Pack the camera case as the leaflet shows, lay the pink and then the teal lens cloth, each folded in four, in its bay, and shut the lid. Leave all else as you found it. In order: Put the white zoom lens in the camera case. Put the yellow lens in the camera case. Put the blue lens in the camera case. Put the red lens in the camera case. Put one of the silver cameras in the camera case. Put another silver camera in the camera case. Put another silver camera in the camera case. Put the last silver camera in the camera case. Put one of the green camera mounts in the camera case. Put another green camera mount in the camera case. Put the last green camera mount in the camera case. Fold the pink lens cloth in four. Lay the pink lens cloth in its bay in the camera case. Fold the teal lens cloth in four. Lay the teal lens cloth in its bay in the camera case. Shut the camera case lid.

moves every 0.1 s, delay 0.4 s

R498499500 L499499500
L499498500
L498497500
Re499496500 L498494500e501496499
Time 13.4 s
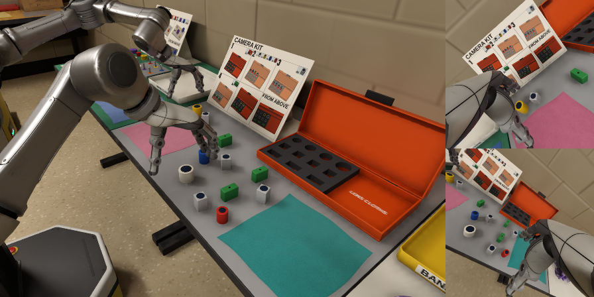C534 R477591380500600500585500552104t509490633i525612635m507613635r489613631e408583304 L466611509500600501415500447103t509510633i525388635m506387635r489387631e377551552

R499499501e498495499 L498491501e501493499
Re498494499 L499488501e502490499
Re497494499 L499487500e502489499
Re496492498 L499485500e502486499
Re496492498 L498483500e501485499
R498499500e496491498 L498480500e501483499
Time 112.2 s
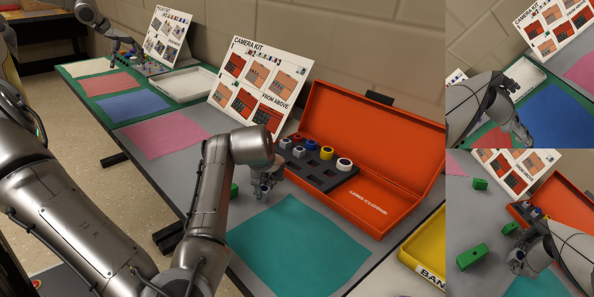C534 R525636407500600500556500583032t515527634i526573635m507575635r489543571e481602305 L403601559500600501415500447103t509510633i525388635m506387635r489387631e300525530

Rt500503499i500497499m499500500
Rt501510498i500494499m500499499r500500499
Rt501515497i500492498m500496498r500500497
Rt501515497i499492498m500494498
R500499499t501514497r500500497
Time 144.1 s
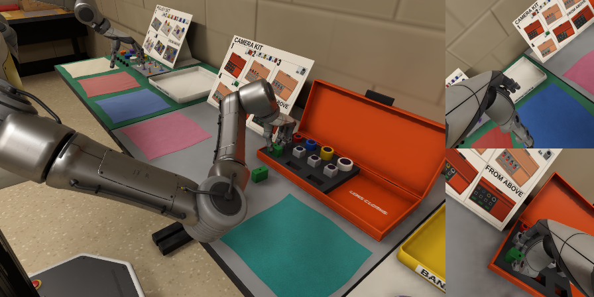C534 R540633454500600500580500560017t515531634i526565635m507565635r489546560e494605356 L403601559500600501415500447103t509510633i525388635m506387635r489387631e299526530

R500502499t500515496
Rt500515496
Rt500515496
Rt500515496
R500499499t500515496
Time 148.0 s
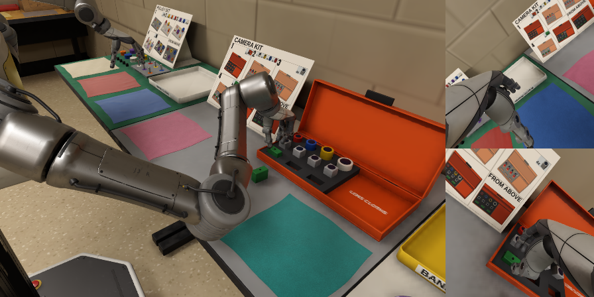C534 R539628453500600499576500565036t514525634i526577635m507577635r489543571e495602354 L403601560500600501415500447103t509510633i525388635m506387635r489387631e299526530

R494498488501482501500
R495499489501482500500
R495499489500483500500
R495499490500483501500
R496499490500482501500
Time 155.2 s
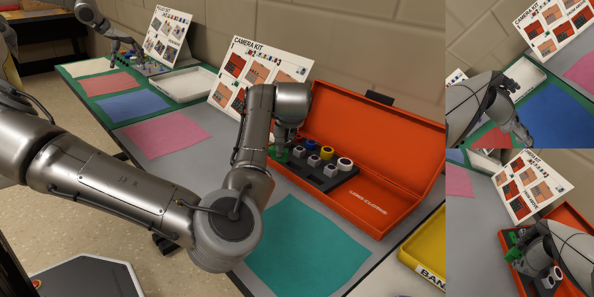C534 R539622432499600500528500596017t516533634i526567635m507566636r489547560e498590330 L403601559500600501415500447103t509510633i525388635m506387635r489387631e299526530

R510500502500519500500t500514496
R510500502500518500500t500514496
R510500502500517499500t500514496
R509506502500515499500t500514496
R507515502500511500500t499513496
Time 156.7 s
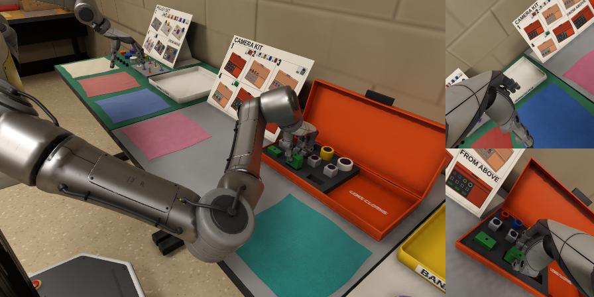C534 R552630437500600501580500560017t516533634i526567635m507566636r489547560e496600341 L403601559500600501415500447103t509510633i525388635m506387635r489387631e299526530

R500500500500499499500t499514496
R500501500499498499500t499514496
R500501500499498500500t499514496
R500503500t499514496
R500504499t499514496
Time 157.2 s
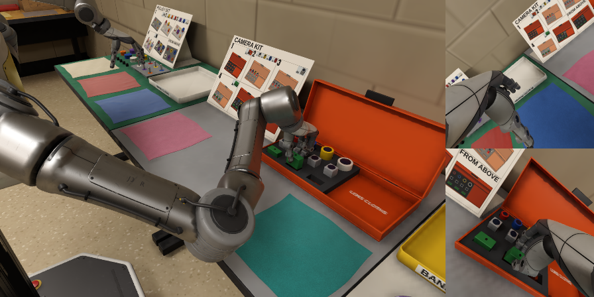C534 R552630437501600500580499560017t516533634i525567635m507566636r489547560e496600342 L403601559500600501415500447103t509510633i525388635m506387635r489387631e299526530

R500504499t499514496
R500504499t499514496
R499504499t499514496
R499504499t498514496
R499504499t498514496
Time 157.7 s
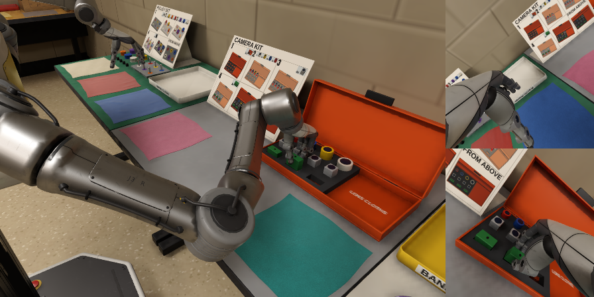C534 R552632437501600499579500562017t516533634i525567635m507566636r489547560e496600342 L403601559500600501415500447103t509510633i525388635m506387635r489387631e299526530

R500504498t498514496m500492496
Rt498514496
Rt498514496
R499499499t498514496m499492497
Rt498514496
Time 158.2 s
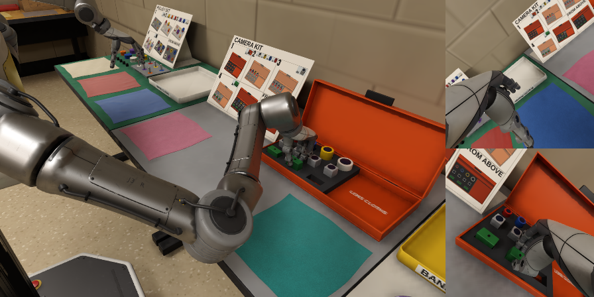C534 R552635437501600499579500562017t516533634i525567635m507566636r489547560e495601342 L403601559500600501415500447103t509510633i525388635m506387635r489387631e299526530

Rt499493500i500503500m500502500
Rm501503500
Rt499493500
Ri500502500
Rt500501500m499500500
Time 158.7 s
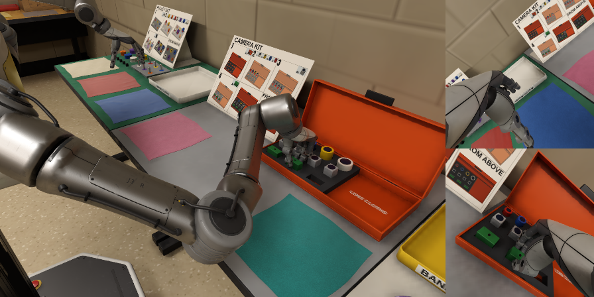C534 R552635437501600499579500562018t516533634i525567635m507566635r489547560e495601342 L403601559500600501415500447103t509510633i525388635m506387635r489387631e299526530

Ri499500500
hold
Rt500501500
Rt500501500
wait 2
R500495499501500500500
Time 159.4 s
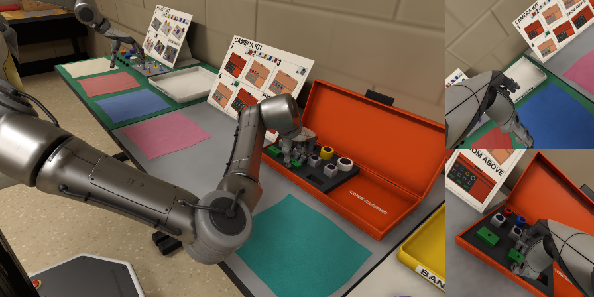C534 R552635437501600499579500562025t515528634i524570635m507568635r489547560e495601342 L403601559500600501415500447103t509510633i525388635m506387635r489387631e299526530

R500489498
R498483497501498500500
R496480496501497500500
R497486497500497500500
hold
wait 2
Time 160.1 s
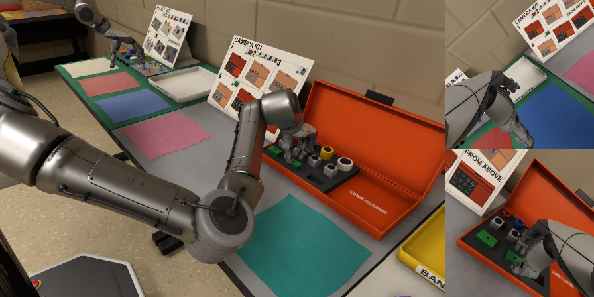C534 R552630437501600501578499563025t515528634i524570635m507568635r489547560e496600341 L403601559500600501415500447103t509510633i525388635m506387635r489387631e299526530

R492498495500494500500i501503500m500505500r500497508
R485496491500488500500t499497500i501507500m500508500e500494483
R482495488500485500500t499494500i501509500m500510500r500499506
R481496487501483501500t499495500r500499505
R480497487501482501500m500503500
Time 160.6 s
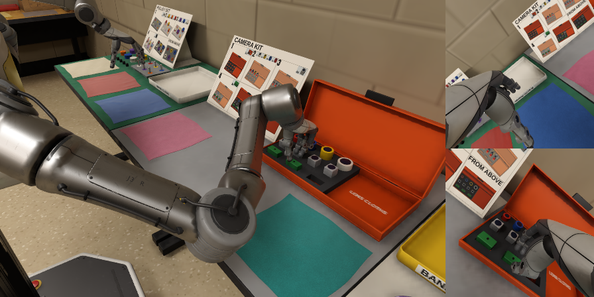C534 R550628436501600500574499567026t515528634i525570635m507570635r489546562e496598339 L403601560500600501415500447103t509510633i525388635m506387635r489387631e299526530

R481497487500482501500
R481498487500482500500
R480499488500482500500
R480499488500482501500
R480499488500482501500
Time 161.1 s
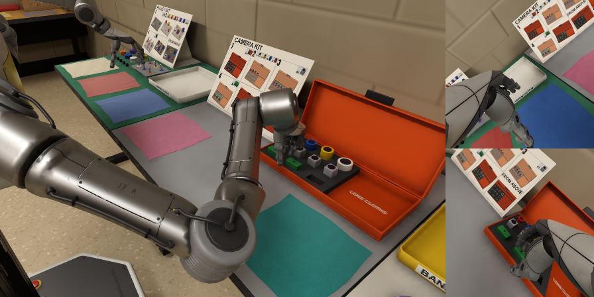C534 R541626431501600501554499584041t514522634i526579635m507579635r489543571e496595330 L403601559500600501415500447103t509510633i525388635m506387635r489387631e299526530

R480500488500482501500
R480501487500482501500
R480501488500482501500
R480500488500483501500
R480500488500483501500
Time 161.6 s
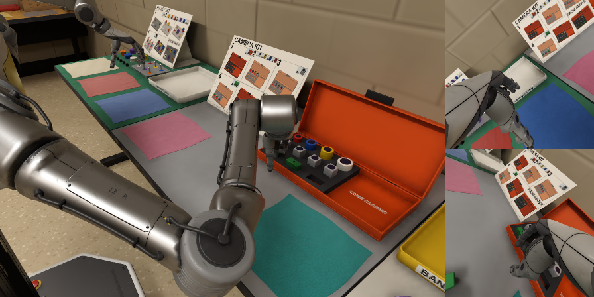C534 R531626425501600501524499597041t514522634i526579635m507579635r489543571e494591320 L403601559500600501415500447103t509510633i525388635m506387635r489387631e299526530

R480500488500482501500
R480500488500482500500
R479499488500482500500
R479499489500482501500
R480500489500482501500
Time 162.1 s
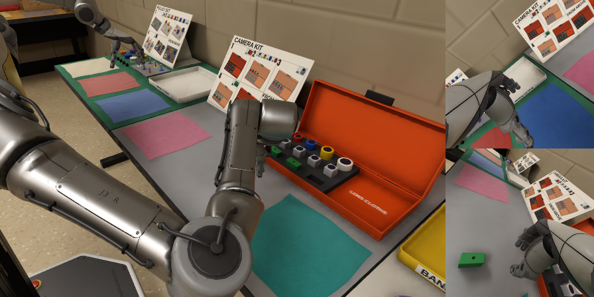C534 R521627419500600501492499600041t514522634i526579635m507579635r489543571e493588314 L403601559500600501415500447103t509510633i525388635m506387635r489387631e300526530

R481501489499483501500
R482501489499484501500
R483503489500486500500
R485506490500490500500
R489509493500494501500
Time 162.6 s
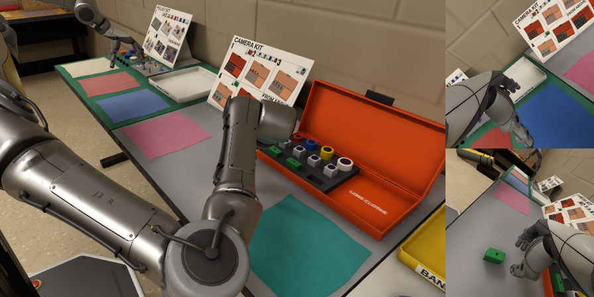C534 R510627413500600501461499592041t514522634i526579635m507579635r489543571e492586310 L403601559500600501415500447103t509510633i525388635m506387635r489387631e300526530

R493508496
R497505498
hold
hold
hold
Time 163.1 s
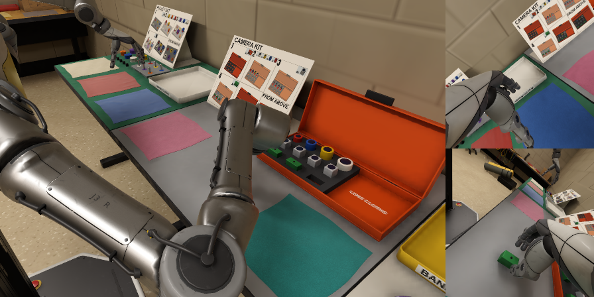C534 R503630409500600501445499583041t514522634i526579635m507579635r489543571e491586308 L403601559500600501415500447103t509510633i525388635m506387635r489387631e300526530

R499503498
R499507498499500499500
R499512498
R499514498
R499512498
R499508498
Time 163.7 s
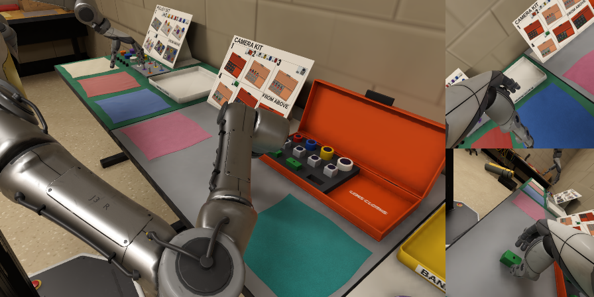C534 R503632408500600500445500583041t514522634i526579635m507579635r489543571e490587308 L403601559500600501415500447103t509510633i525388635m506387635r489387631e300526530

R499504499
hold
hold
R500499499
Rt500503500i500499500m500498500
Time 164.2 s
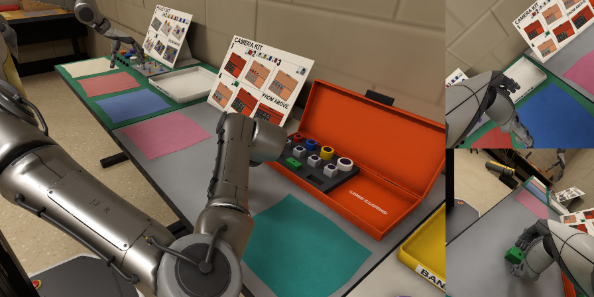C534 R503638408500600500445500583041t514522634i526579635m507579635r489543571e489590308 L403601559500600501415500447103t509510633i525388635m506387635r489387631e300526530

Rt501506500i500496500m500495500
Rm500495500
Rt501505500i500496500m500495500
Rt501504500i500496500m500495500
Rt501504500i500496500m500495500
Rt501504500i500496500m500495500
Rt501504500i500496500m500494500
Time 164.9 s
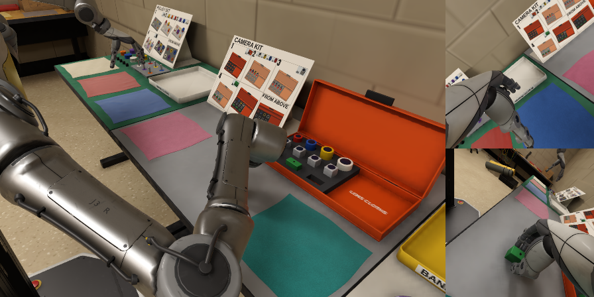C534 R503638408500600500445500583032t515527634i526576635m507575635r489543571e489590308 L403601559500600501415500447103t509510633i525388635m506387635r489387631e300526530

Rt501504500i500496500m500494499
Rt500499500i500496500m500500499
Rt500501499i500501500m500498499
Rt501508498i499499499m500496498r500500499
Rt501514497i499497499m500493498r500500497
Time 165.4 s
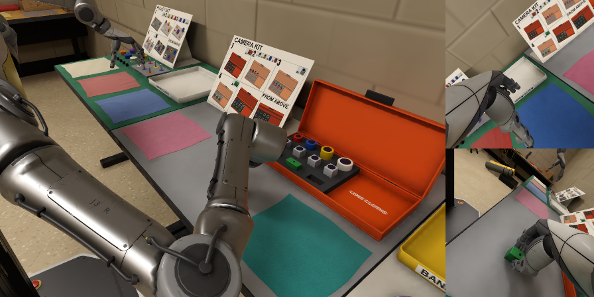C534 R503638408500600500445500583020t516533634i526570635m507568636r489543571e489590308 L403601559500600501415500447103t509510633i525388635m506387635r489387631e300526530

Rt502516496i499494498m499492497
Rt501514496i499493498m499491497r500500497
Rt501514496r500500497
R500495499t501514496r500500497
R500488499t501514496r500500497
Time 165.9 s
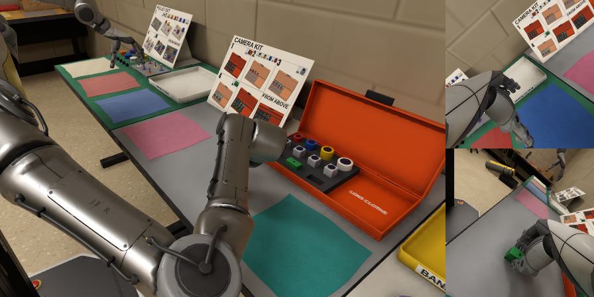C534 R503638408500600500445500583018t516534634i525569635m507567635r489543570e489590308 L403601559500600501415500447103t509510633i525388635m506387635r489387631e300526530

R500480500t501514496r500501497
R501474500500501501500t501514496r500501497
R506469500500504501500t501514496r500501497
R511468501500508501500t501514496r500501498
R517478502500513500500t501514496
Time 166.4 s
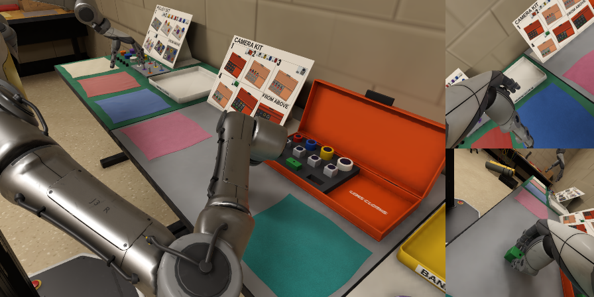C534 R503636408500600500445500583017t516534634i525568635m507567636r489543565e489589308 L403601559500600501415500447103t509510633i525388635m506387635r489387631e300526530

R522490503500516500500t500514496r500502499
R524498503500518500500t500514496
R524499503500518500500t500514496
R523500503500518500500t500514496
R523501504501517499500t500514496
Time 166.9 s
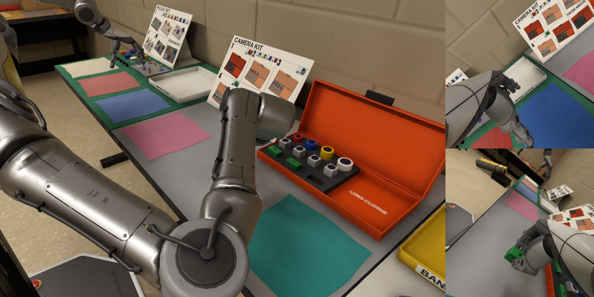C534 R507622409500600500454500589017t516534634i525568635m507567636r489545561e492582308 L403601559500600501415500447103t509510633i525388635m506387635r489387631e300526530

R523501503501517499500t500514496i500494499
R523500503500518499500t500514496
R524499503500518499500t500514496
R524499503500518499500t500514496
R524499504500518499500t500514496
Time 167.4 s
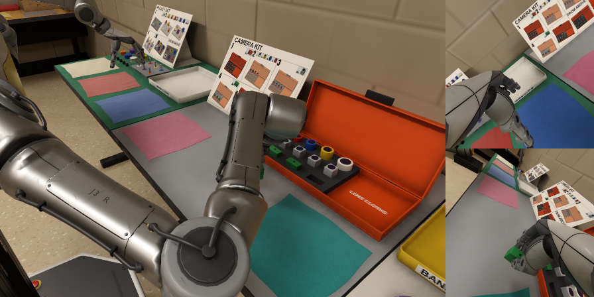C534 R520622411499600500485500599017t516534634i525568635m507567636r489546560e492582308 L403601559500600501415500447103t509510633i525388635m506387635r489387631e300526530

R524500504500518499500t500514496
R524501504500518499500t500514496
R524501503500518499500t500514496
R524501503500518499500t500514496i499494498m500492497
R524500504500518499500t500514496
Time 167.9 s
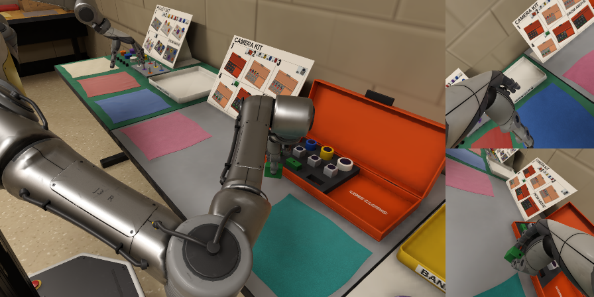C534 R533622414499600500517500599017t516534634i526568635m507567636r489546560e493584311 L403601559500600501415500447103t509510633i525388635m506387635r489387631e300526530

R524500504500517499500t500514496
R523501504500517499500t500514496
R523501503500518499500t500514496
R523500503500518499500t500514496
R522501504499517499500t500514496
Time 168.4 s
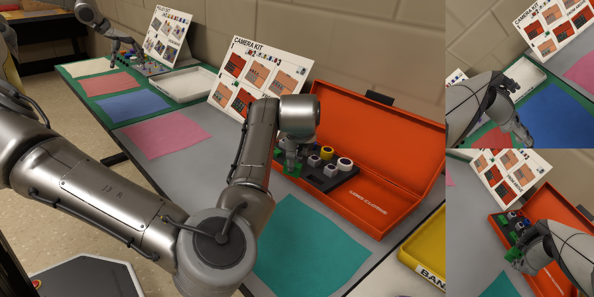C534 R547622416499600500551500586017t516534634i526568635m507567636r489546560e495587318 L403601559500600501415500447103t509510633i525388635m506387635r489387631e300526530

R521504504499516499500t500514496
R517510504500511499500t500514496
R512517503500507499500t500514496
R507517502t500514496
R503513500t500514496
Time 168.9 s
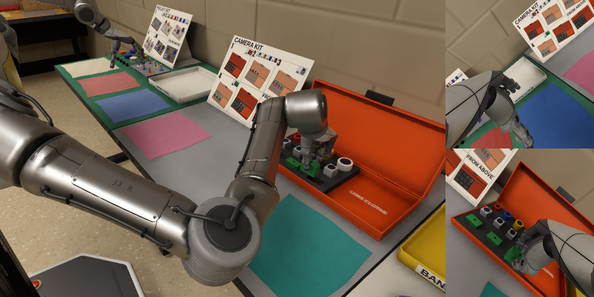C534 R560623419499600500575501566017t516534634i526568635m507567636r489546560e497590328 L403601559500600501415500447103t509510633i525388635m506387635r489387631e299526530

R500506499500500499500t500514496
R499502499t499514496
Rt499514496
Rt499514496
Rt499514496
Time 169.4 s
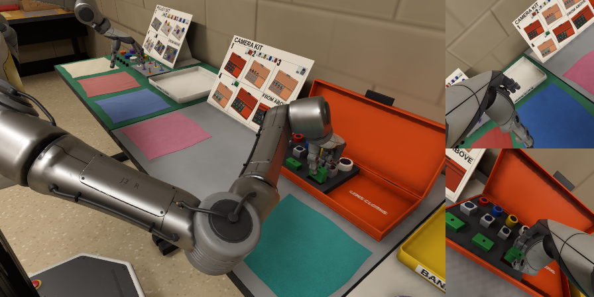C534 R565630420499600500580501559017t516534634i526568635m507567636r489546560e497593331 L403601559500600501415500447103t509510633i525388635m506387635r489387631e299526530

R499499499500499500500t499514496e501497500
R499499499500498499500t499514496e501496499
R498499499500498499500t499514496
R498500500500498500500t499514496
R498500500500497500500t499514496
Rt499514496
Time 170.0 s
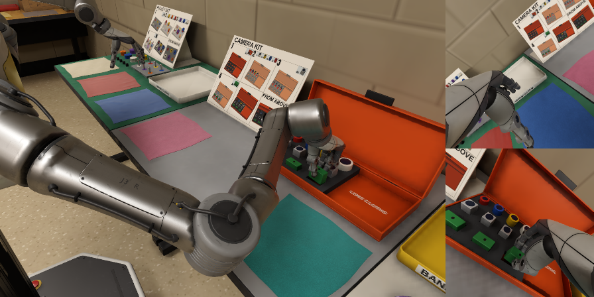C534 R565630420500600500580500560017t516534634i526568635m507567636r489546560e497592331 L403601559500600501415500447103t509510633i525388635m506387635r489387631e299525530

R499502499501498500500t499514496
R499504498t499514496
R499505498t499514496
R499505499t499514496
R499505499t499514496
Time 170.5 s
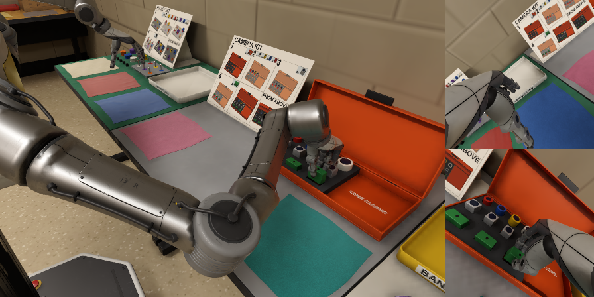C534 R564631421501600500577500563017t516534634i526568635m507567636r489546560e497592330 L403601559500600501415500447103t509510633i525388635m506387635r489387631e299525530

R500504499t499514496
R500503499t499514496
Rt499514496
R499500499t499514496
Rt499514496
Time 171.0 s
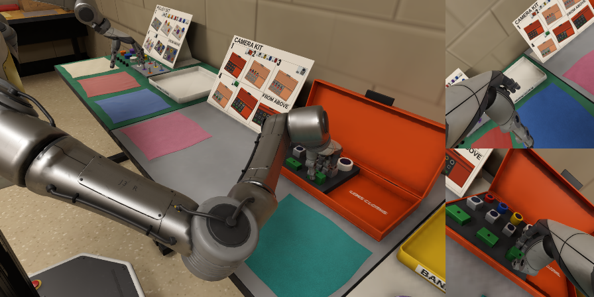C534 R564634420500600500577499564017t516534634i526568635m507567636r489546560e496594330 L403601559500600501415500447103t509510633i525388635m506387635r489387631e299525530

Rt499514496
Rt499494500i500503500m500502500
Rm500503500
Rt499494500i499503500m500504500
Rt499496500i500502500m500502500
Rt500499500i500501500m500499500
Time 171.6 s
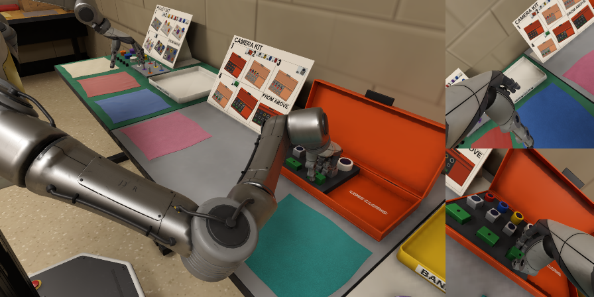C534 R564635420500600500577499564018t516534634i526568635m507567636r489546560e496594330 L403601559500600501415500447103t509510633i525388635m506387635r489387631e299525530

Rt500501500i500499500
Rt500502500i500499500
hold
Rt500501500m499501500
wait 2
R499495500
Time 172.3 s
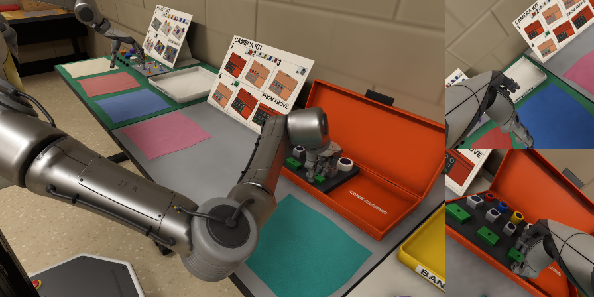C534 R564635420500600500577499564025t515528634i525571635m507568636r489546560e496594330 L403601559500600501415500447103t509510633i525388635m506387635r489387631e299525530

R499490500
R498483500499500500500
R496478499499501500500
R493476499500502500500
R490479499500502500500
R491484499500502500500
R493489499500502500500
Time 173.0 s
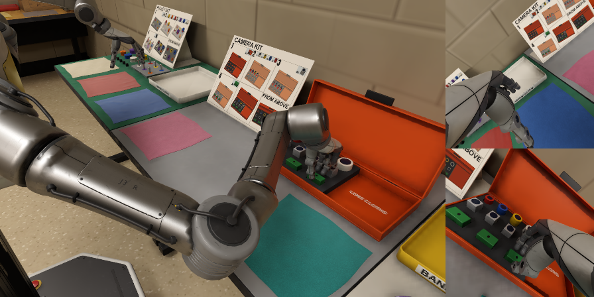C534 R564631421500600500577500564025t515529634i525571635m506569636r489546560e497593330 L403601559500600501415500447103t509510633i525388635m506387635r489387631e299525530

hold
R499498499
hold
hold
B498503500
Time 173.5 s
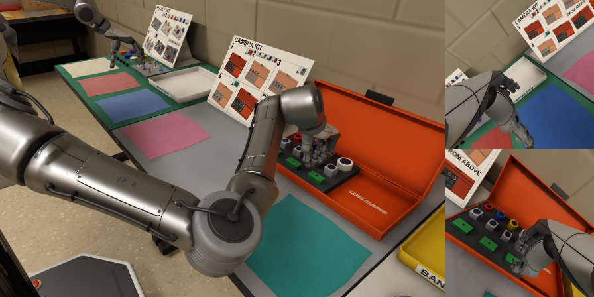C534 R560622421501600500579499561025t515529634i525571635m506569636r489546560e497590328 L403601559500600501415500447103t509510633i525388635m506387635r489387631e299525530

B492510500
B484521500
B476532500
B470541500
B465547500
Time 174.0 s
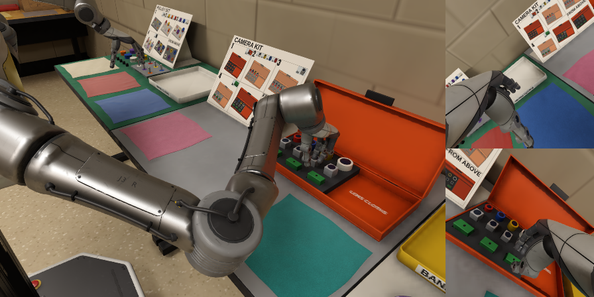C534 R559622421500600500579500561025t515529634i525571635m506569636r489546560e497589329 L402601560500600501415500447103t509510633i525388635m506387635r489387631e299525530

B462550500
B462550500
B465547500
B468542500
B474534500
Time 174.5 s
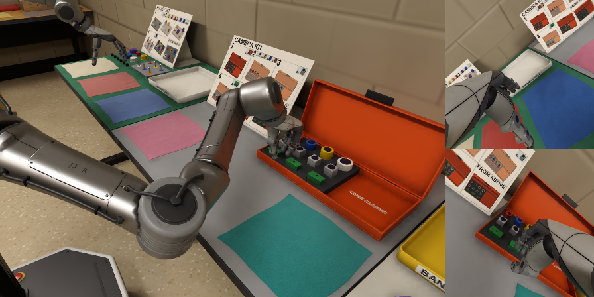C534 R536622430501600500579500561025t515529634i525571635m506569636r489546560e477589336 L379601569500600501415500447103t509510633i525388635m506387635r489387631e279525538

B482525501
B490514501
hold
hold
hold
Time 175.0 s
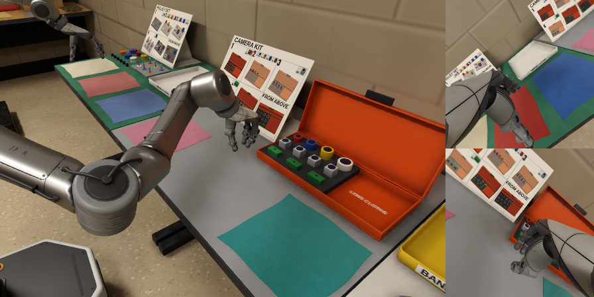C534 R510621440501600500579499561025t515529634i525571635m506569636r489546560e450589347 L353601579500600500415500447103t509510633i525388635m506387635r489387631e252525549

hold
hold
hold
hold
hold
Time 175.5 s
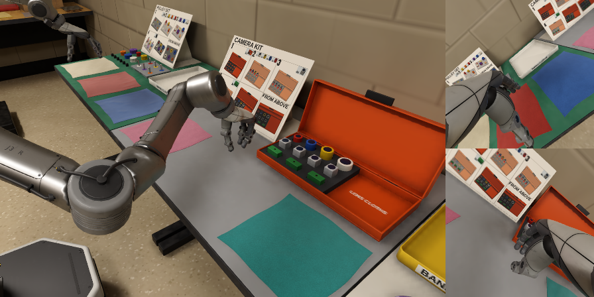C534 R509622441500600500579500561025t515529634i525571635m506569636r489546560e446589349 L351601579500600501415500447103t509510633i525388635m506387635r489387631e248525550

hold
Lr499511501
Lr499545493
Li501500500r500563468
Lr501551444
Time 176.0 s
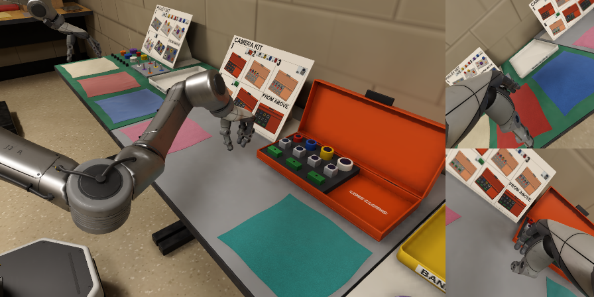C534 R508622441501600500579500561025t515529634i525571635m506569636r489546560e446589349 L351601580500600501415500447103t509510633i525388635m506387635r489387631e248525550

Lr502522451
Lr501504475
Lr500500492
Rt500501500i500501501m501502500r500499502 Lt500498501i500501500r500500498
R498499500t500498500i500504501m501505500r500498508 L502499497t501494501i500504501m500504500
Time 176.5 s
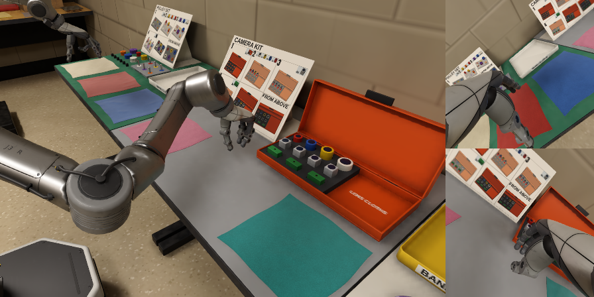C534 R508622441501600500579500561025t515529634i525571635m506569636r489546560e446589349 L351601580500600501415500447103t509510633i526388635m506387635r489457579e248525550

R496499502t499494500i500507500m500509500 L505500494t501491501i500507501m500507500
R494500503r500499506 L511501490t502490500i500510500m500510500
R491501505r500499504 L517503485500499500500i500510500m500510500
R488501507 L524505480i500509499m500511500
R486502509i500501500 L529505475501499500500t500498499i500509500m500511500
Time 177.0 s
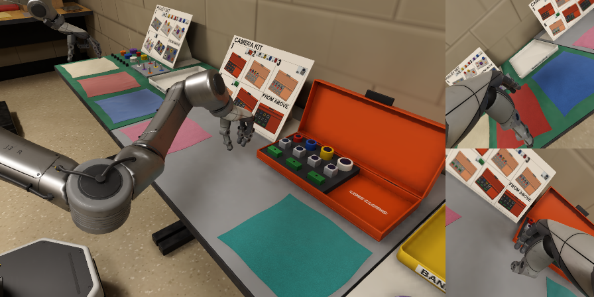C534 R508622441501600500579500561032t515527634i525575636m507575636r489544567e446590349 L352601579500600501415500447097t509505634i526392636m506391635r489457571e249526551

R484502510 L534506472501498500500t501494500i500510500m500511500
R481502511 L537506470500498500500t501491500i500511500m500510500
R478502514 L539507470500498500500t502490500i500511500m500510500
R476503517 L539507469t502490500i500505500m500505500
R475503518 L539507468501499500500t502489500i500505500m500505500e553507515
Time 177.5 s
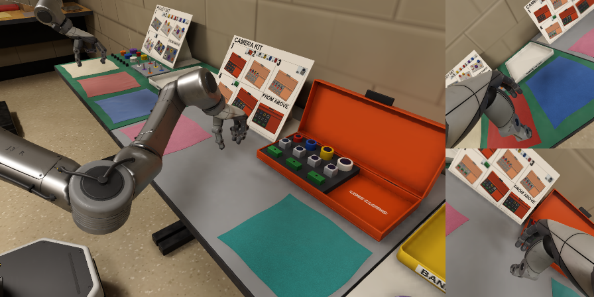C534 R502623445501600500579499561040t514523634i525578635m506579636r490543571e446591350 L363604570500600501416500445073t511497634i526407635m506407635r489457571e257527556

R475503518 L539506468501498500500t500497500e556506512
R475503517 L538506468t501485498i499511499m500510498r500499497e556509509
R474504517 L538507469500498500500t500499500i500501500m500502500r501500500e555510506
R474503517 L537508470t500499500r500500501e556510502
R474504517 L538508470500499500500
